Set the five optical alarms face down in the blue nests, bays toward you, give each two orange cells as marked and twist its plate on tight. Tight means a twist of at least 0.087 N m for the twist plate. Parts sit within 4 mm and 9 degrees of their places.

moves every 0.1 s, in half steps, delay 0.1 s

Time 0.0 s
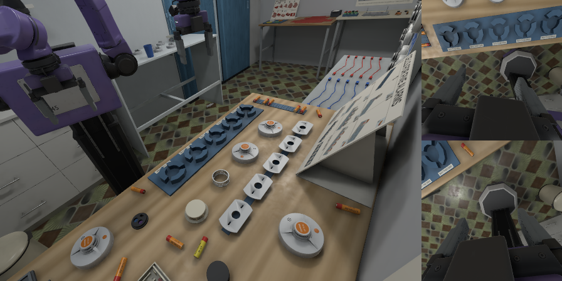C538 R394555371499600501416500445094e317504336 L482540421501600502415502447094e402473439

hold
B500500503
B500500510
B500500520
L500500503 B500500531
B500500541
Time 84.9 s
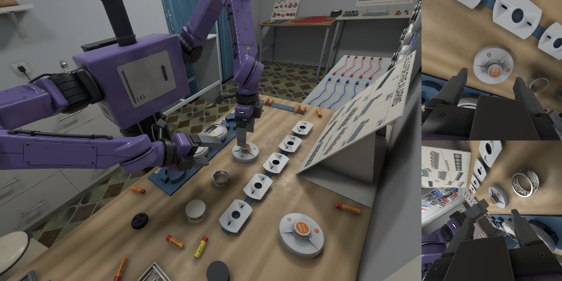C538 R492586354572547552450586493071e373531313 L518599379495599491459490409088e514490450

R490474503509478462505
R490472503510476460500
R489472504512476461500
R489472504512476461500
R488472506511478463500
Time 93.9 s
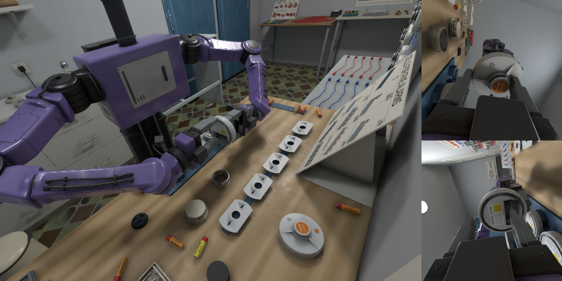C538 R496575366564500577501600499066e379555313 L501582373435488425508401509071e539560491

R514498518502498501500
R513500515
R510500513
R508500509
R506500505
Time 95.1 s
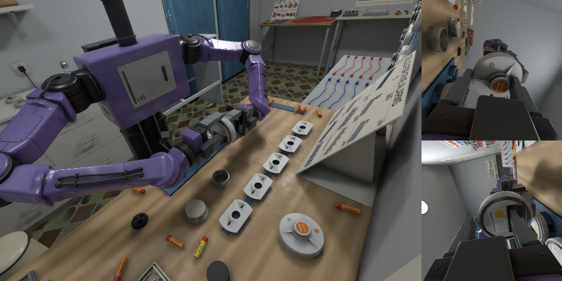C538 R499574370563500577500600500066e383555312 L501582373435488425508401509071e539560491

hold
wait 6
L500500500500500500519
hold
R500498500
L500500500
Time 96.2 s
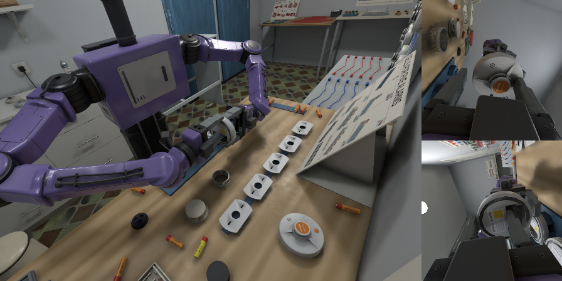C538 R499574370563500577500600499053e383555312 L501582373435488425508401509090e539560491

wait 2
L504500505
L507500510
L515502519
L522504527501500498503
L530502533
L534498538501500498492
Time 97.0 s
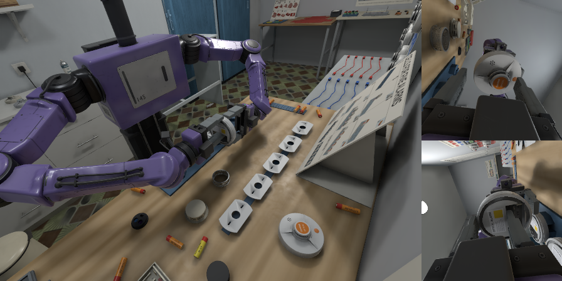C538 R499574370563500577500600500053e383555312 L503582375435488425508401509090e538559493

R499500502500502503500 L534490538504500498500
R497500500499504504500 L530482536506500495483
R494502498499508512500 L522470530509500492500
R488506496498512516500 L516462522510500490494
R483508492499518524500 L508460516510502490500
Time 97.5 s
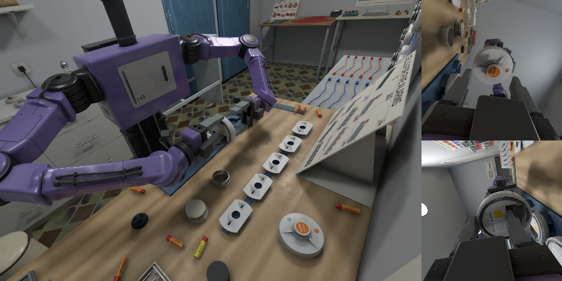C538 R499575370565503576497600499053e381553312 L509579383435494424505400504068e537553502

R482508491498522529500 L505466514509502492497
R481510488497524533500 L504474511508500493500
R479512489496524538500 L504484508505500496500
R478512486496526538500
R477512485496526538500 L500496503
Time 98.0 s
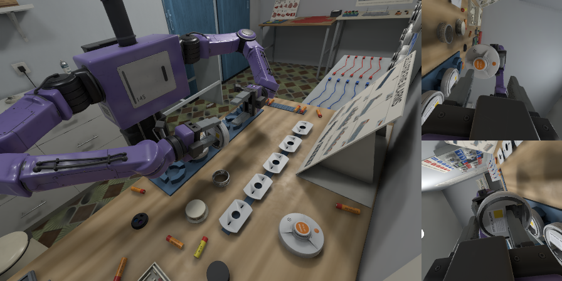C538 R496577368573517566477597499053e376546312 L510573386435501424500400499065e535549506

R475514486496526538500
R471514488498526539500
R471512488498526539500 L500500500
R471512488496528538500
R473512486495528539500
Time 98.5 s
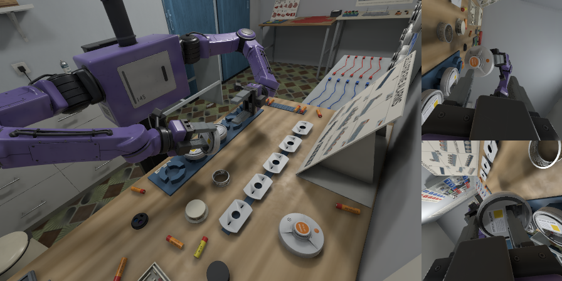C538 R491580365577539551452588504053e373527314 L510573386434501425500400498065e535549506

R471514485495528539500
R471514485495526539500
R468514486495526539500
R469514488495526539500
R467512490495526539500
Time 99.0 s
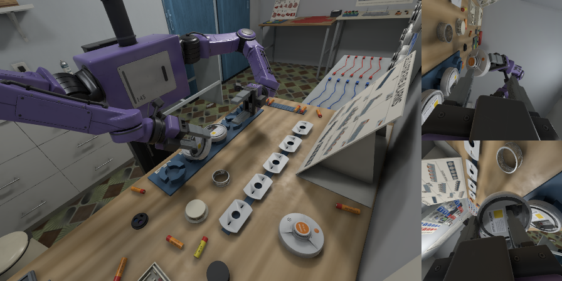C538 R485583362571560535432572513053e378501325 L510573386434501425500400498065e535549506

R467512490498528539500
R467510490498528539500
R466512489498526539500
R467510487496526538500
R465510486496526538500
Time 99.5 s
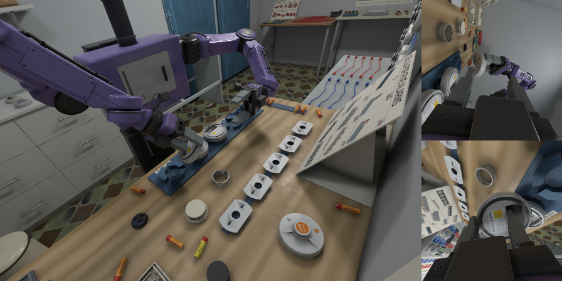C538 R478585360558579521419552526053e387481345 L510573386434501425500400498065e535549506

R466506489496526538500e551456610
R466506492496526538500e541470585
R466508492496526538500e530484556 Le499504502
R466510489496526538500e526494535
R465510486495528539500e528496532
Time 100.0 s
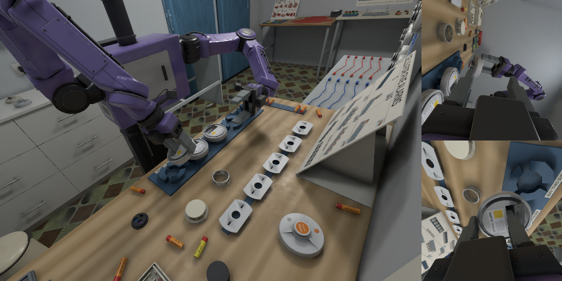C538 R470588357535593509414528542053e396473366 L510573386434501425500400498065e535549506

R464508488495528539500
R465508490496528538500
R466512494497524533500
R470516497498520529500
R473524499499514522500
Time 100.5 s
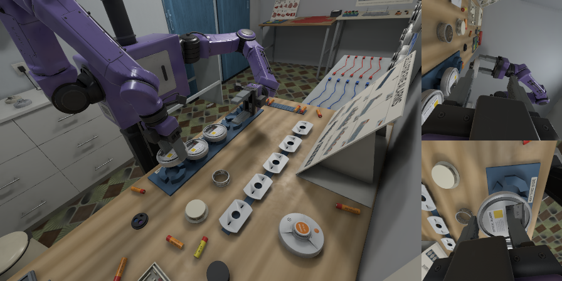C538 R463589355512599502418509557053e402472373 L510573386434501425500400498065e535549506

R479528501501510516500
R484530505501506508500
R490528507
R492522507
R495516504
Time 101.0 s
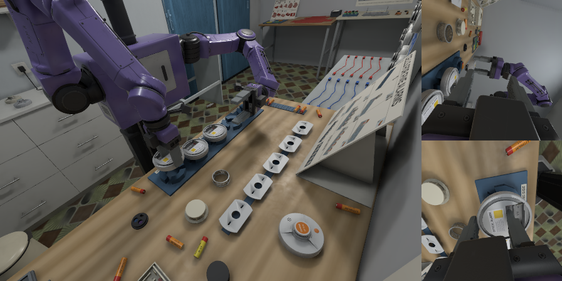C538 R459596355501600501422500563053e410474375 L510573386434501425500400498065e535549506

hold
hold
hold
hold
R500504500
R500510500
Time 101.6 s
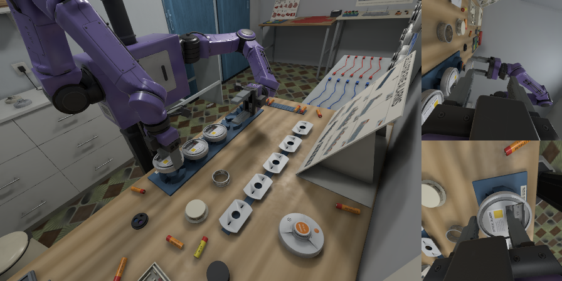C538 R458597355502600501422501563053e411474375 L510573386434501425500400498065e535549506

R500520500
R497528500499502502500
R497532500
R497532500
R498528499
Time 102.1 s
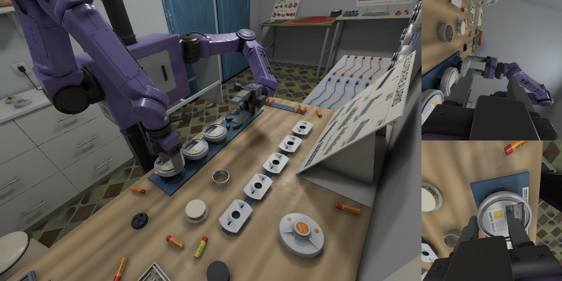C538 R458603355501600501423500563053e416477374 L510573386434501425500400498065e535549506

R498522499
R500518500
R500514500
R500510500
R500506500
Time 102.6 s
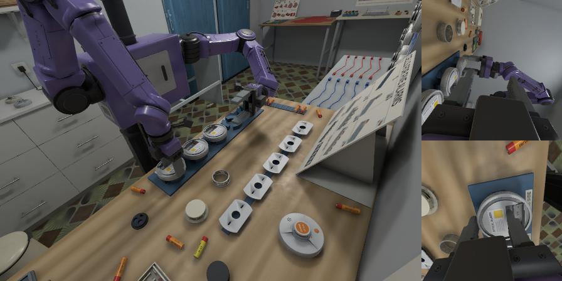C538 R458607355501600501423500563053e418478373 L510573386434501425500400498065e535549506

hold
hold
R500502500500500500514
R500502500500500500511
hold
